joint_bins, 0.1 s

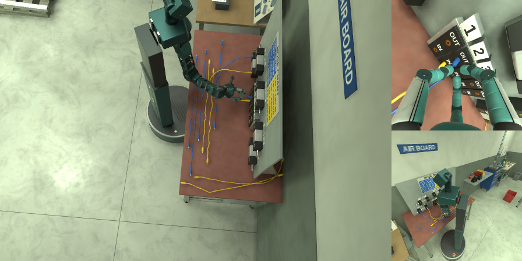R joints 71 10 106 52 -107 18, 382 -359 140, 77 -41 -49, -19 -88 44, 16, tips 0 -17 153, 14 8 153, -14 8 153. Torso joints 718. Base. Camera -346 -1001 2122, 15 26 -95, 90 -43 3

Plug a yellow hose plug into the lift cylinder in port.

128 127 133 127 126 132 28 128 128 128 128 128 128 128 128 128 128 128 128 128
